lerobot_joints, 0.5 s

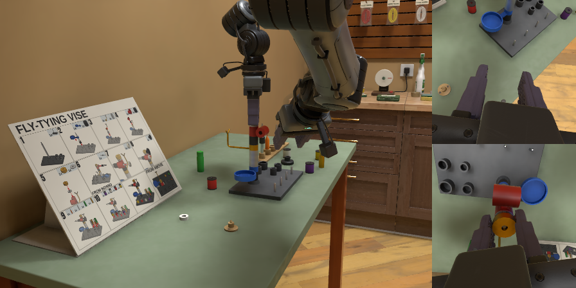R joints 51 46 -87 118 -78 -36 -31, 300 -191 200, 0 0 -100, -14 99 0, 29. L joints 19 53 -108 125 29 -26 18, 173 36 199, 38 -67 -64, -87 -49 0, 42. Torso joints 706. Base. Camera 58 954 424, 29 -93 -24, -96 -29 -3
{"right_j1.pos": 51.0, "right_j2.pos": 46.0, "right_j3.pos": -87.2, "right_j4.pos": 117.6, "right_j5.pos": -78.0, "right_j6.pos": -35.5, "right_j7.pos": -31.4, "right_grip.pos": 31, "left_j1.pos": 18.7, "left_j2.pos": 52.7, "left_j3.pos": -107.6, "left_j4.pos": 124.8, "left_j5.pos": 29.5, "left_j6.pos": -25.8, "left_j7.pos": 17.7, "left_grip.pos": 44, "t1.pos": 706.3, "forward.pos": 0.0, "left.pos": 0.0, "turn_left.pos": 0.0}

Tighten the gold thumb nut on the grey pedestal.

{"right_j1.pos": 47.6, "right_j2.pos": 45.8, "right_j3.pos": -83.1, "right_j4.pos": 117.3, "right_j5.pos": -80.4, "right_j6.pos": -36.8, "right_j7.pos": 11.5, "right_grip.pos": 28, "left_j1.pos": 18.7, "left_j2.pos": 52.7, "left_j3.pos": -107.6, "left_j4.pos": 124.8, "left_j5.pos": 29.5, "left_j6.pos": -25.8, "left_j7.pos": 17.7, "left_grip.pos": 44, "t1.pos": 706.3, "forward.pos": 0.0, "left.pos": 0.0, "turn_left.pos": 0.0}
